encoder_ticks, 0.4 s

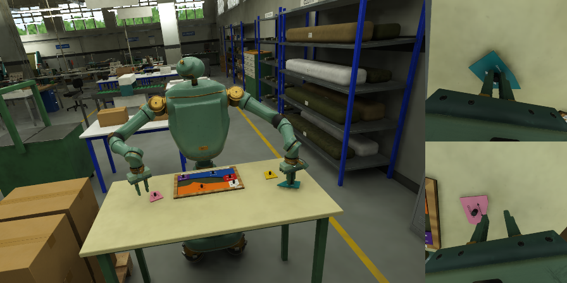R joints 41 58 -45 104 101 -112 43, 428 -352 59, -1 0 -100, 48 -87 0, 34. L joints 50 50 -48 75 96 -105 59, 502 418 25, -1 0 -100, 19 -98 0, 13. Torso joints 368. Base. Camera 1559 -68 768, -92 9 -39, 13 99 -9
2514,2711,1535,3236,3198,773,2532,34,2613,2618,1503,2899,3136,856,2721,13,368,0,0,2048

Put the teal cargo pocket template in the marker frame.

2514,2711,1535,3236,3197,774,2531,34,2624,2634,1524,2963,3181,781,2713,0,369,0,0,2048
